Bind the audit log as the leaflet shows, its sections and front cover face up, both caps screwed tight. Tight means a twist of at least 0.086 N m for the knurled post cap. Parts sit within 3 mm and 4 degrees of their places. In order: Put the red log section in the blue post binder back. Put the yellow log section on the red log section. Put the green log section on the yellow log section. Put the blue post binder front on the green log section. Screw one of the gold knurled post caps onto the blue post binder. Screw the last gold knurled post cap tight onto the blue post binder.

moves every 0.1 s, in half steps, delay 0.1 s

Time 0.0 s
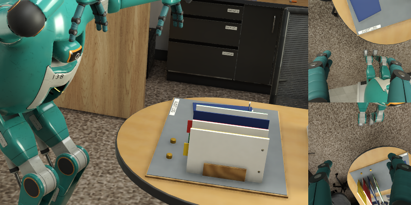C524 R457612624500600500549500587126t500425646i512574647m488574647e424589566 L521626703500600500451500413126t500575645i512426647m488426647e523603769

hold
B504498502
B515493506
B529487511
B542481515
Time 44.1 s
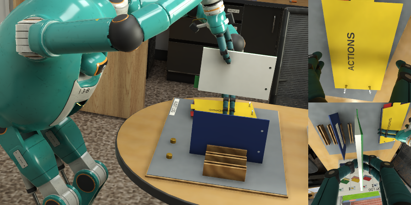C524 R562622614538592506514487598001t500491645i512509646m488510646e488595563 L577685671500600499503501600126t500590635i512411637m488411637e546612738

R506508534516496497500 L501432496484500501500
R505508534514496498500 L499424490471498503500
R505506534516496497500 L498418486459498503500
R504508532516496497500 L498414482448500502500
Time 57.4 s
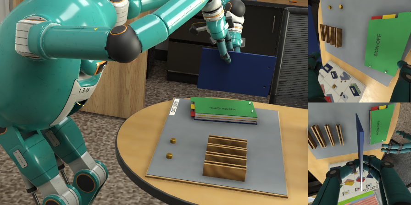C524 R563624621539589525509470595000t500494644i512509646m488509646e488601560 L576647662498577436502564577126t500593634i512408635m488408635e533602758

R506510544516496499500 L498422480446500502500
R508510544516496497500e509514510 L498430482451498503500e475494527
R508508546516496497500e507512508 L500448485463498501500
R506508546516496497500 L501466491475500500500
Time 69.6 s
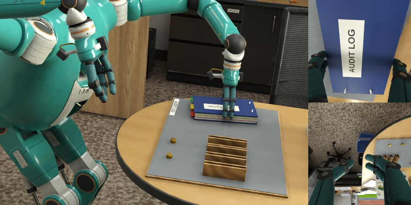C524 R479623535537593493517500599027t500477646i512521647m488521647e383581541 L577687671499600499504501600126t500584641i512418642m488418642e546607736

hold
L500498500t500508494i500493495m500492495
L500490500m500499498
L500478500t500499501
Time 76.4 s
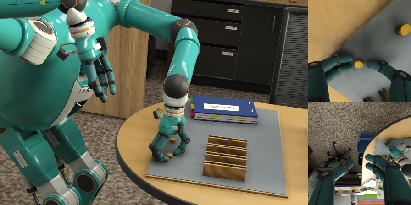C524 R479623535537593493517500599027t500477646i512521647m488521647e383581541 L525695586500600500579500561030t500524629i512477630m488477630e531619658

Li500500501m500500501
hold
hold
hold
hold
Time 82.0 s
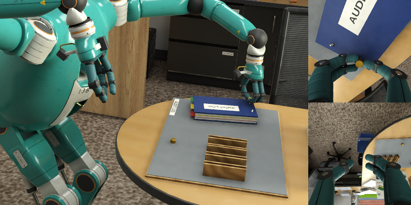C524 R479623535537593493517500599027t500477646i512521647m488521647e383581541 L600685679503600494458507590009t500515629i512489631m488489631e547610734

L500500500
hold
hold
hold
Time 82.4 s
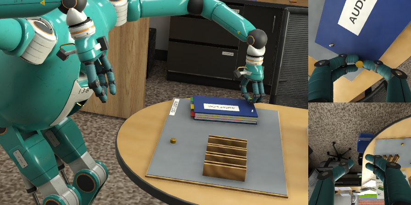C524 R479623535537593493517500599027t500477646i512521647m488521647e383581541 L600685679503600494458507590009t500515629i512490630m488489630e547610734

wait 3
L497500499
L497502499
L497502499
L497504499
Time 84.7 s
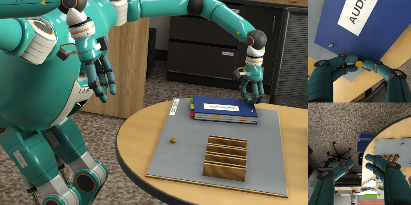C524 R479623535537593493517500599027t500477646i512521647m488521647e383581541 L599686679503600494458507590009t500515629i512489630m488489630e547610735

L498502501
hold
hold
L498500501503550501500
L500500500504600501500
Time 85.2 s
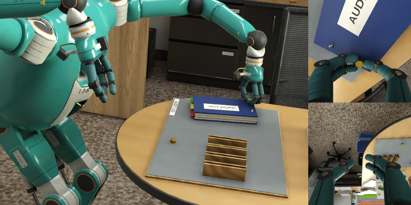C524 R479623535537593493517500599027t500477646i512521647m488521647e383581541 L599686679502600494470506595009t500515629i512489630m488489631e547611734

L500502500504620501500
L500502500504622501500
L499500498504622499500
L499500498503622497500
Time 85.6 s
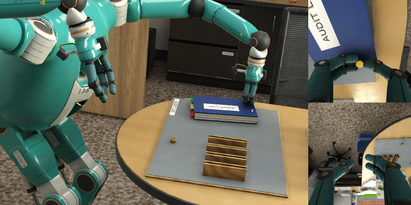C524 R479623535537593493517500599027t500477646i512521647m488521647e383581541 L599686679498600498555503583009t500515630i512489630m488489630e548613731

L499500498503622497500e502498493
L499500498503622497500
L499500498501622497500t500493496i500506497
L500500500499622498500
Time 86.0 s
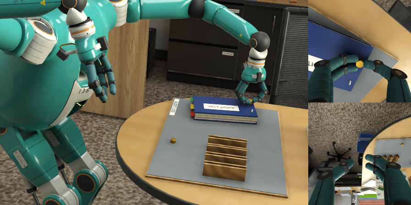C524 R479623535537593493517500599027t500477646i512521647m488521647e383581541 L599686679500600501600500509009t500516630i512489630m488489630e548613731

L499500498499620498500
L499500498500620500500
L499500498500622500500
L499500498500622500500e500498500
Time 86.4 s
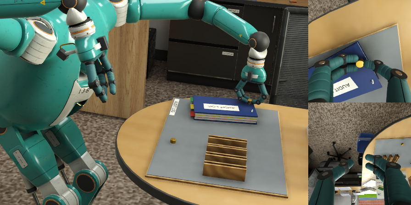C524 R479623535537593493517500599027t500477646i512521647m488521647e383581541 L599686679500600501561500421009t500516630i512489630m488489630e548614731

L499500498497622499500
L499500498498622501500
L497500499500622500500
L497502499500622500500
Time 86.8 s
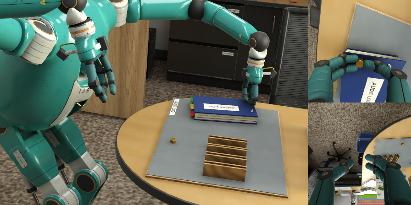C524 R479623535537593493517500599027t500477646i512521647m488521647e383581541 L599686679500600500487500401009t500516630i512489630m488489630e548615732

L497502499498622501500
L497500499498622501500e499498503
L497502499500622500500
L497502499500620500500
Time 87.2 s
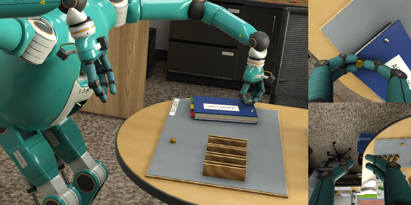C524 R479623535537593493517500599027t500477646i512521647m488521647e383581541 L599686679500600500414500448009t500516630i512489630m488489630e548615732

L497502499500620500500
L497502499501622502500t500494497i500505498m500506497
L497502499501622502500t500498499i500502499m500502499
L499502498499614503500t500501500i500499500m500499500
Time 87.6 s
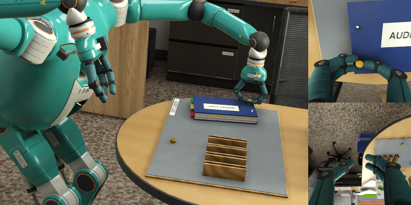C524 R479623535537593493517500599027t500477646i512521647m488521647e383581541 L599686679500600500406500534010t500516630i512489630m488489631e548616732

L500502500498572501500t500502500i500498500m500498500
L500502500500518500500t500503500i500496500m500496500
L500500500500454500500t500504500i500495500m500495500e500492500
L500500500500406500500t500506499i500492500m500492500
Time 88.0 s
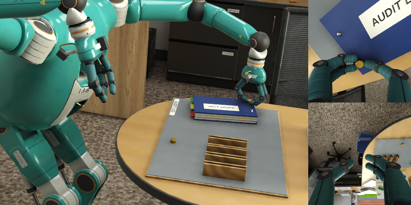C524 R479623535537593493517500599027t500477646i512521647m488521647e383581541 L599686679500600499409500541018t500520630i512485630m488485631e548616732

L501500502500384500500t500503499
L498500501500380500500
L500500500500378500500
L500500500500378500500
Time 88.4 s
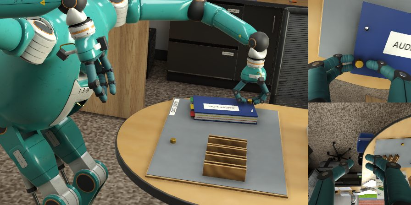C524 R479623535537593493517500599027t500477646i512521647m488521647e383581541 L599686679500600499411500455026t500522629i512480630m488479631e547616732

L500500500500378500500e501492497
L500500500500380500500
L500498500500380500500
L498500501501378502500
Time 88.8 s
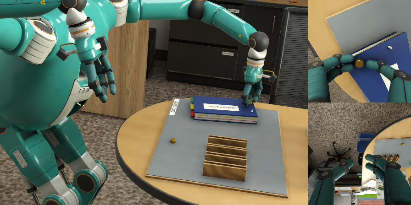C524 R479623535537593493517500599027t500477646i512521647m488521647e383581541 L599686679501600500468500405026t500522629i512480630m488479631e547614732

L500500500500378500500
L499500498500380500500
L500500500500380500500e503492495
L500500500500378500500
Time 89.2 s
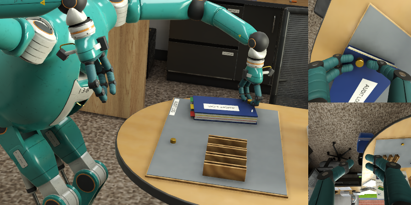C524 R479623535537593493517500599027t500477646i512521647m488521647e383581541 L599686679500600500553500415026t500522629i512480630m488479631e548614732

L502500499500378500500
L500500500500378500500
L500502500500380500500
L500500500500380500500
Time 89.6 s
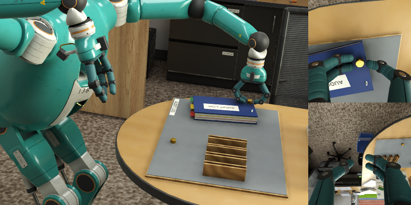C524 R479623535537593493517500599027t500477646i512521647m488521647e383581541 L599686679501600500599499489026t500522629i512480630m488479631e548613731

L500500500501378502500
L500500500501378502500e502492493
L500500500500380500500
L501500502502380499500
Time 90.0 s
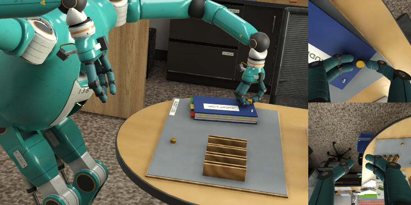C524 R479623535537593493517500599027t500477646i512521647m488521647e383581541 L599686679500600500571500570026t500522629i512480630m488479631e548612731

L501500502500378500500
L500500500500378500500t500495500i500504500m500504500
L500500500500378500500t500494500i500505500m500505500
L500500500500388500500m500505500
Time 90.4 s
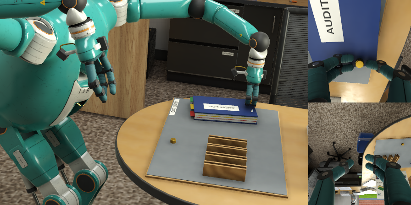C524 R479623535537593493517500599027t500477646i512521647m488521647e383581541 L599686679500600500489500599020t500519629i512482630m488482631e548612731

L500500500500428500500t500497500i500505500m500505500
Lt500503500i500505500m500505500
Lt500503500i500505500m500505500
Li500505500m500505500
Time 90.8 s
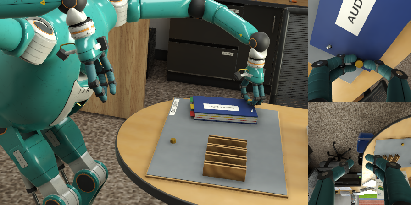C524 R479623535537593493517500599027t500477646i512521647m488521647e383581541 L599686679500600500459500591014t500519629i512488630m488488631e548612731

Li500505500m500505500
Li500505500m500500499
Lt500498500i500501500m500501499
Lt500496499i500501499m500502499
Lt500493497i500503497m500505498
L499500503500508500500t500493497i500505497m500506497
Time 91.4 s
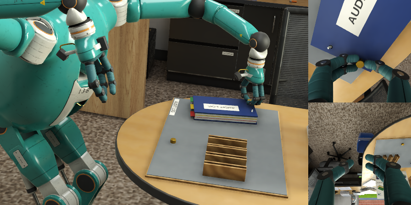C524 R479623535537593493517500599027t500477646i512521647m488521647e383581541 L599686679500600500459500591010t500517629i512491631m488489631e548612730

L499500503500548500500i500505497e500494500
L499500503500594500500t500494497i500506496m500507496
L499500503500616500500
L499500503500622500500
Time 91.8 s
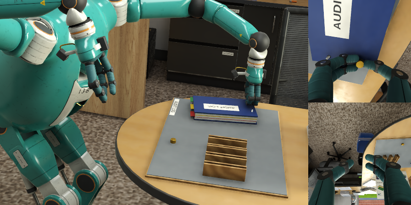C524 R479623535537593493517500599027t500477646i512521647m488521647e383581541 L599686679500600500514500599010t500516629i512491631m488489631e548612731

L499500503500622500500
L499500503500622500500
L499500503500622500500
L499500503502622499500e500498500
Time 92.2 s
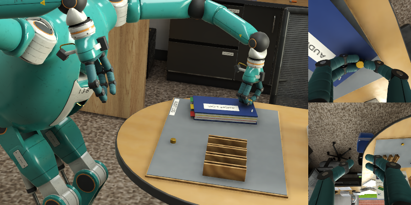C524 R479623535537593493517500599027t500477646i512521647m488521647e383581541 L599686679500600500586500551009t500516629i512491630m488489631e548613731

L499500503502620499500
L501500502500620500500
L501500502500622500500
L501500502499622498500
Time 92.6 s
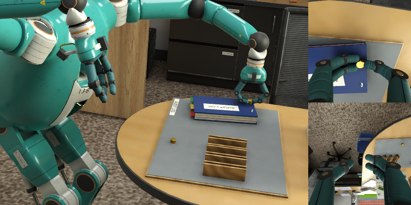C524 R479623535537593493517500599027t500477646i512521647m488521647e383581541 L599686680500600501594500465009t500517629i512491630m488489630e548614732

L501500502500620500500
L501500502500620500500e500498500
L500500500500620500500
L500500500498622501500
